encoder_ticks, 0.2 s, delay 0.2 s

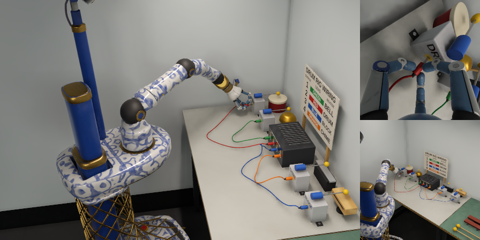R joints -13 70 11 58 111 -40 -27, 783 112 45, 58 -32 -75, -8 -94 34, 17, tips 0 -18 133, 12 7 131, -14 10 133. Torso joints 536. Base. Camera -484 -1413 1188, 41 75 -53, 86 -51 -6
1899,2843,2173,2707,3311,1593,1745,17,0,-18,133,12,7,131,-14,10,133,536,0,0,2048

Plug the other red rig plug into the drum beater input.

1849,2834,2092,2764,3223,1634,1892,24,0,-19,133,16,10,132,-17,10,133,535,0,0,2048
